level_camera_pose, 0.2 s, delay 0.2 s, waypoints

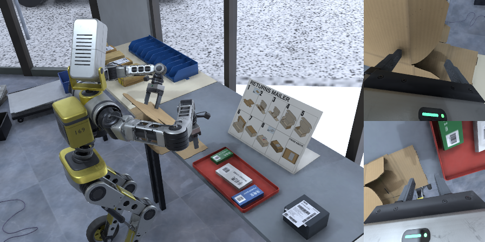R -22 1067 1370, 8 100 4, 44 0 -90, 50. L -247 1076 1739, -31 78 -55, -59 30 75, 110. Base. Camera 1948, -4 57 82, 100 7 0
R495767592508600504544500410050 L438769685469578445441530575110 B500500500

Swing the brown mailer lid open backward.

R495767592509599504544499410050 L436771684473583451441526576110
